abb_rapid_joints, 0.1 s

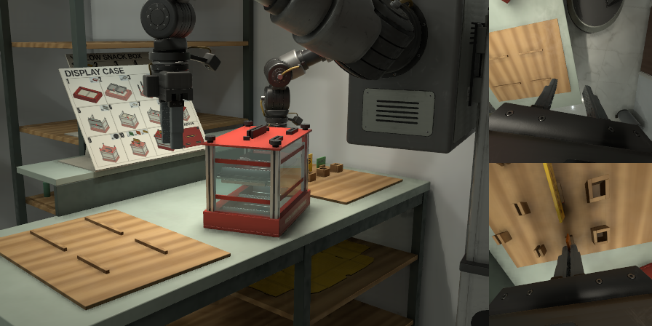R joints 93 40 -122 74 -62 10 46, 579 -415 61, 0 0 -100, -98 18 0, 3. L joints 128 49 -119 133 -74 18 -136, 401 319 275, 0 0 -100, -80 59 0, 49. Torso joints 806. Base. Camera -217 1101 454, 50 -84 -22, -86 -51 0
T_ROB_R: MoveAbsJ [92.7,40.1,-121.7,73.9,-61.6,10.2,45.8], vmax, fine, tool0;
T_ROB_R: g_MoveTo 3.0;
T_ROB_L: MoveAbsJ [128.2,48.9,-118.7,133.2,-74.3,18.4,-135.8], vmax, fine, tool0;
T_ROB_L: g_MoveTo 49.4;
Set_torso [806.1];
Set_base [0.0,0.0,0.0];

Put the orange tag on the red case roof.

T_ROB_R: MoveAbsJ [95.6,41.4,-120.9,76.9,-64.3,10.3,46.5], vmax, fine, tool0;
T_ROB_R: g_MoveTo 0.3;
T_ROB_L: MoveAbsJ [128.2,48.9,-118.7,133.3,-74.3,18.4,-135.8], vmax, fine, tool0;
